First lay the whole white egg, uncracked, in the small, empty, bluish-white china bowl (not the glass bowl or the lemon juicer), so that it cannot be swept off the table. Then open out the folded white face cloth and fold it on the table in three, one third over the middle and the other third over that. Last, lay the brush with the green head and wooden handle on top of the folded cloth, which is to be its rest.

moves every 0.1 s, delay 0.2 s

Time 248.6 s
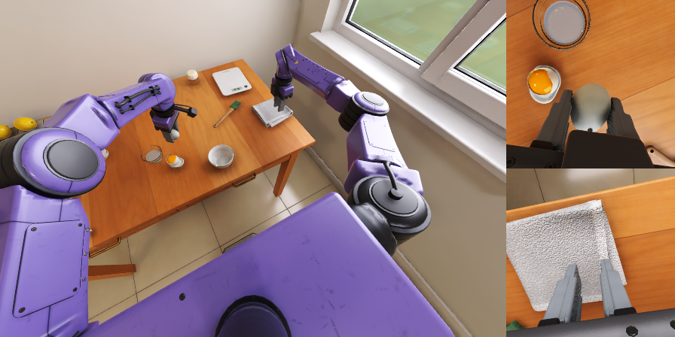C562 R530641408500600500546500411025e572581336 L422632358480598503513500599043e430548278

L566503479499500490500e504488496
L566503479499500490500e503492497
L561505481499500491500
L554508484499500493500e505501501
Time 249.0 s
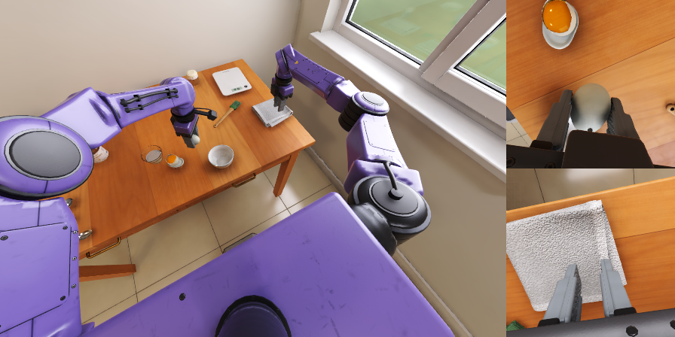C562 R530641408500600500546500411025e572581336 L444632351490600502513500599043e433542276

L542511487499500495500e504506503
L530512490e503507504
L517509494
L508504497
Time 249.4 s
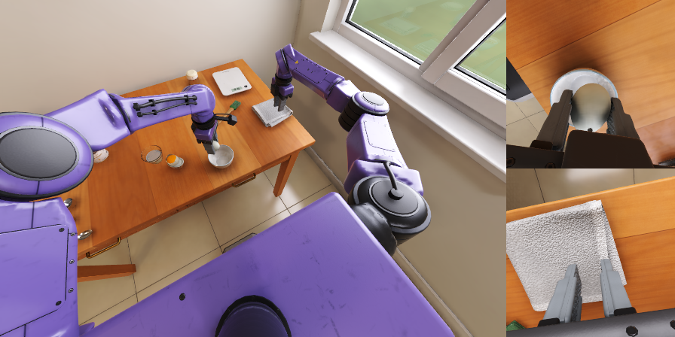C562 R530641408500600500546500411025e572581336 L462634346499600500512500599043e434542276

hold
hold
hold
L500508500e497508503
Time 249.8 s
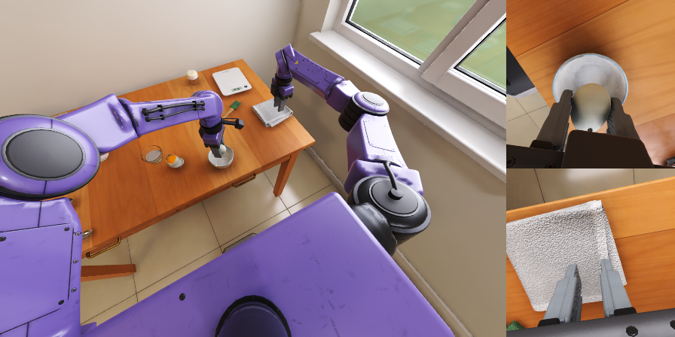C562 R530641408500600500546500411025e572581336 L467637344500600500512500599043e435543277

L500517500e495516506
L500526500e496520507
L500528501e499519506
L500527500500501500500e501518506
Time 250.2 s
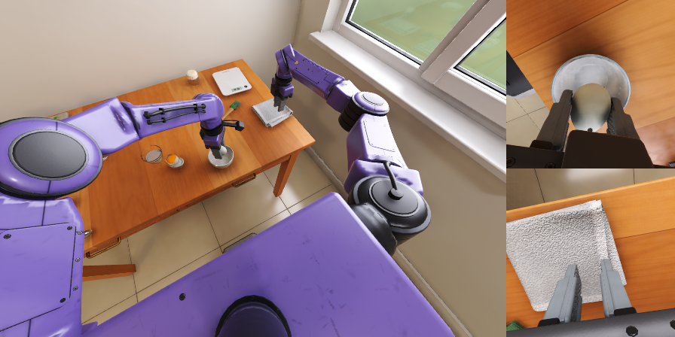C562 R530641408500600500546500411025e572581336 L467640344500600500512500599043e434545277

L500524500e499518505
L500519500e496516503
L500514500e495514503
L500509500
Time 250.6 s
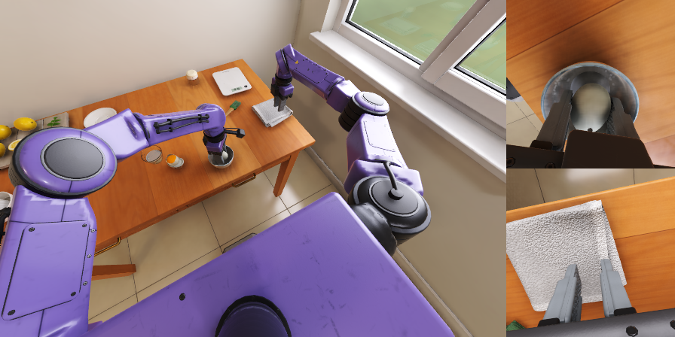C562 R530641408500600500546500411025e572581336 L467649344500600500513500599043e434551279

L500504499500500500510
L500501500500500500504
hold
hold
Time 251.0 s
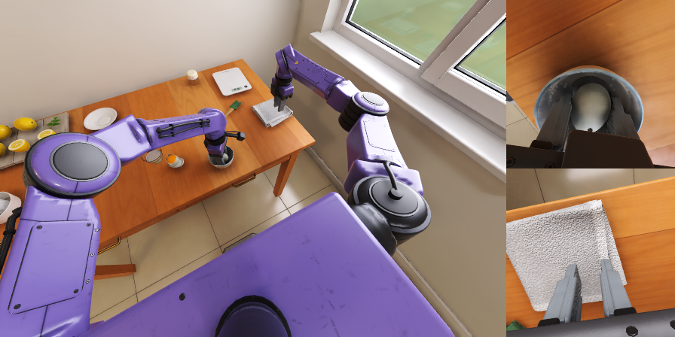C562 R530641408500600500546500411025e572581335 L467652344500600500513500599052e433555280

hold
hold
hold
hold
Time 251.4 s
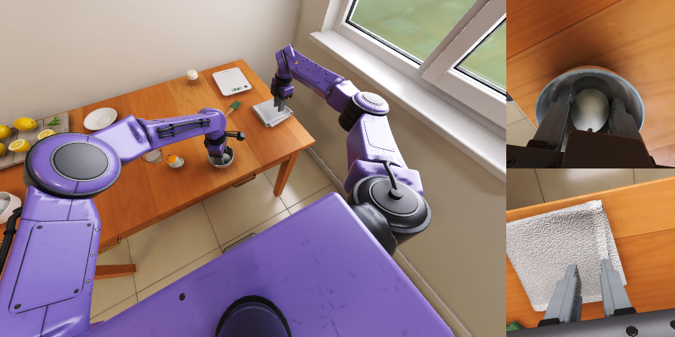C562 R530641408500600500546500411025e572581335 L467652344500600500513500599047e433555280

hold
hold
hold
hold
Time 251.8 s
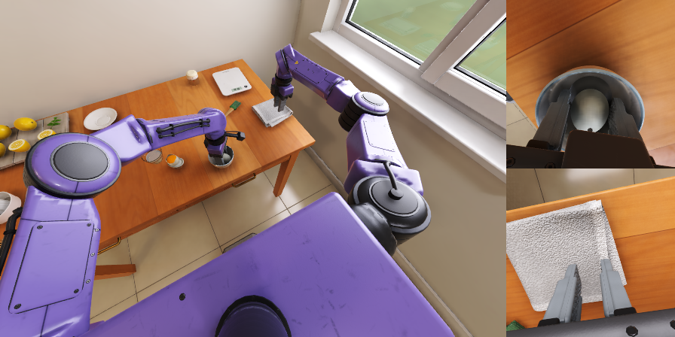C562 R530641408500600500546500411025e572581336 L467652344500600500513500599047e433555280

hold
L500491499
L500482499
L499469500
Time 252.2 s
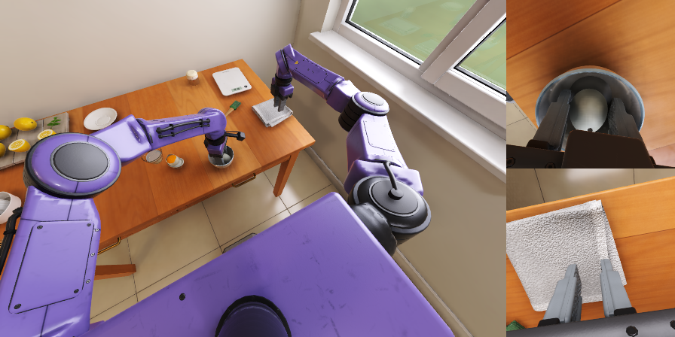C562 R530641408500600500546500411025e572581336 L467652344500600500513500599047e433555280

R500501499500500500503 L499460499
R500507499 L496450495e490469488
R501515498 L491446487e484463483
R501522498 L481452475e474458476
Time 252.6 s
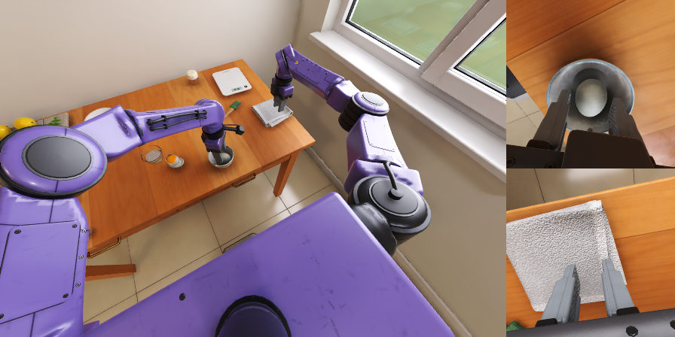C562 R530641408500600500546500411028e572581336 L467642344500600500513500599047e432550279

R501525498 L472462463e468457469
R501523498 L466472454e463459464
R500518498 L463477450e462463460
R500514499 L462480448e463467457
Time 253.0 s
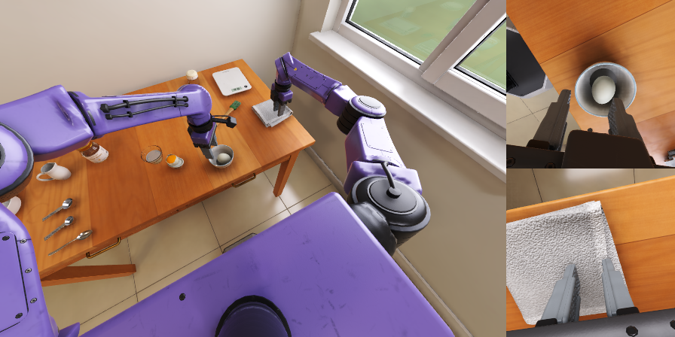C562 R530648408500600500546500411028e572584335 L460626336500600500513500599047e424536271

R500512499 L462481448e464472455
L463482449e466476453
R500505500 L466483453e470481454
L472486462e476486461
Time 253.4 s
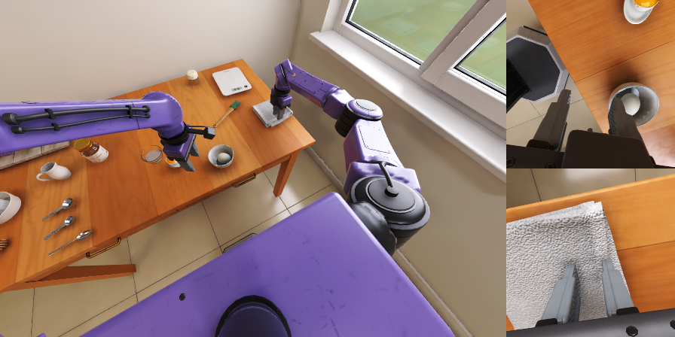C562 R530653407500600500546500411028e571586335 L448619319500600501513499599047e412525258

L479490471e483492470
L488495483e490496482
L494498492e495498492
Le499499498
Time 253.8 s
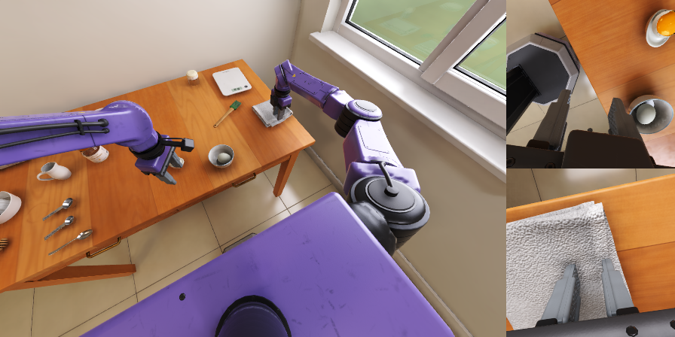C562 R530653408500600501546501411028e571587335 L439615307500600500513499599047e403519244

hold
hold
hold
hold
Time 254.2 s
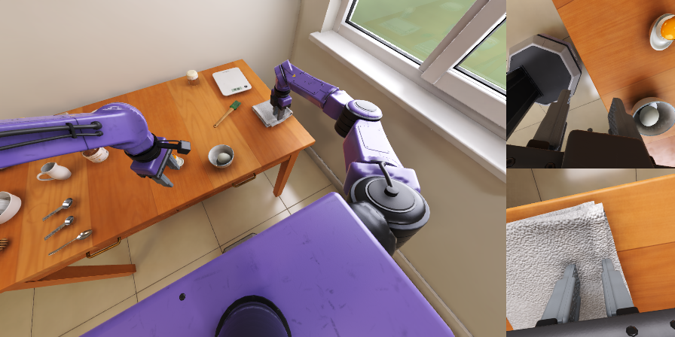C562 R530654408500600501546501411028e571587335 L438614306500600500513500599047e402519242

hold
hold
hold
hold
hold
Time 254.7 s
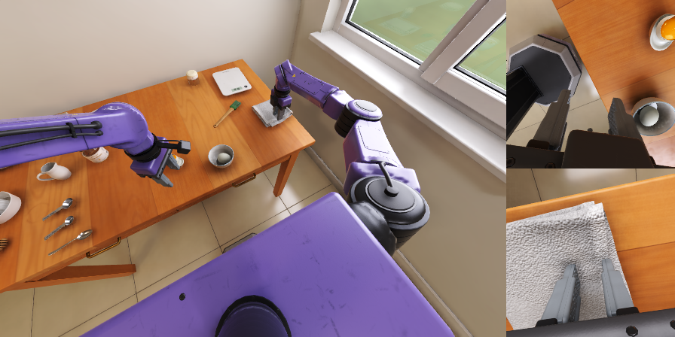C562 R530653408500600501546501411028e571587335 L438614306500600500513500599047e402519242

R500503500499500499490
R500504500499500499490
R500504500499500499490
R500504500499500500491
R500504500499500500494
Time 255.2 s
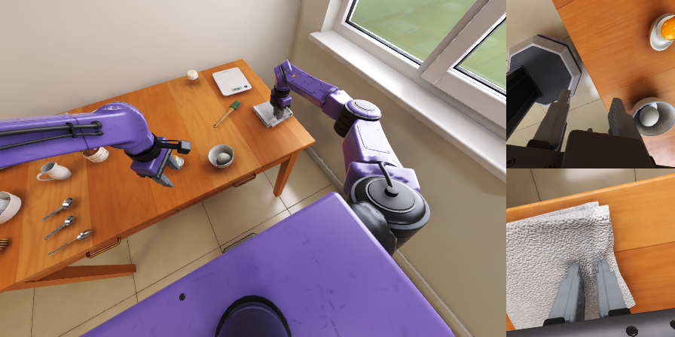C562 R530654408501600500546500411017e571587335 L438614306500600500513500599047e402519242

R500504500500500500494
hold
hold
hold
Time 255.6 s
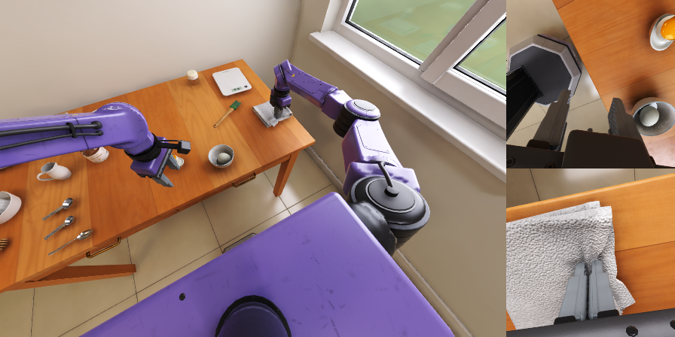C562 R530654408500600500546500411006e570587335 L438614306500600500513500599047e402519242

hold
R500495501
R499485503
R498472505499500500490
R497462506
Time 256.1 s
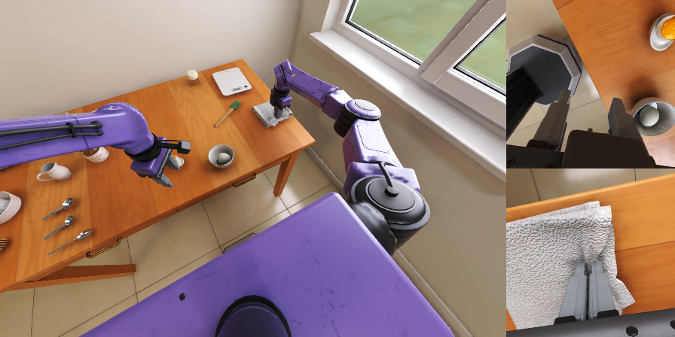C562 R530653408501600500546500411006e570587335 L438614306500600500513500599047e402519242

R496462506
R497469505
R498481503
hold
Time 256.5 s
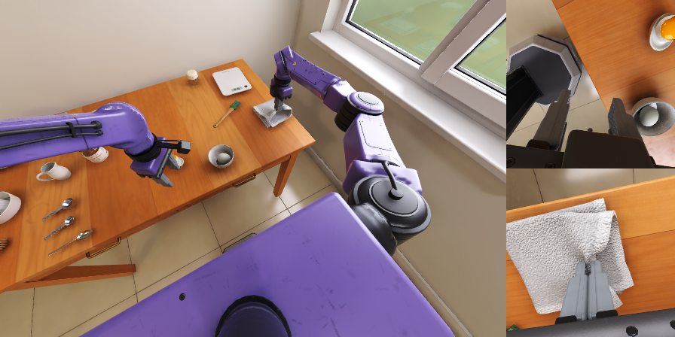C562 R529642410500600499546499411004e570582336 L438614306500600500513500599047e402519242

hold
hold
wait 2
R503501494
R507503487e519507493
